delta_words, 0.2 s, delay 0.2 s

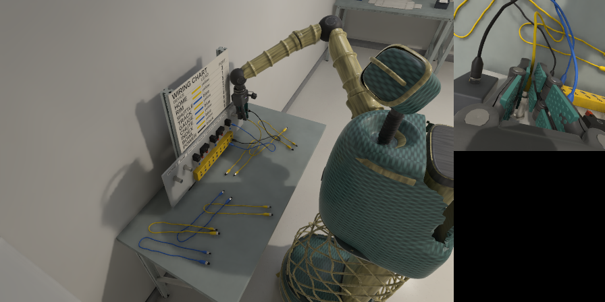R 47 921 1211, 9 99 -6, -49 -1 -87, 10. Base. Camera 1109, -3 70 71, 100 5 0

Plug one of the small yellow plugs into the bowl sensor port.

R right 1 up 1 near 1 tipaway 0 open 17 B500500500
